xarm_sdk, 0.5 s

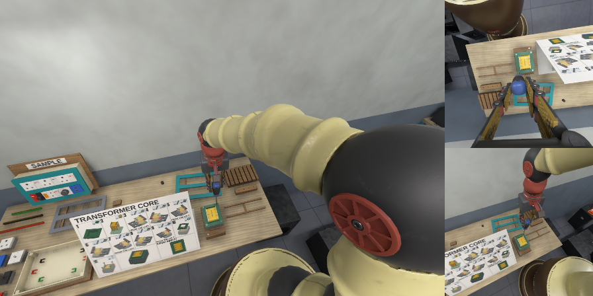R 418 116 1044, -1 0 -100, 6 100 0, 31. Base. Camera 50 175 1684, 64 -15 -75, -22 -97 0
arm.set_servo_cartesian([418.4, 115.5, 1043.8, -179.8, -0.6, 176.4])
arm.set_gripper_position(199)
base.move(0.0, 0.0, 0.0)

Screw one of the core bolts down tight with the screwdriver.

arm.set_servo_cartesian([417.8, 115.9, 1040.3, -179.7, -0.3, 114.9])
arm.set_gripper_position(164)
base.move(0.1, -0.2, 0.0)
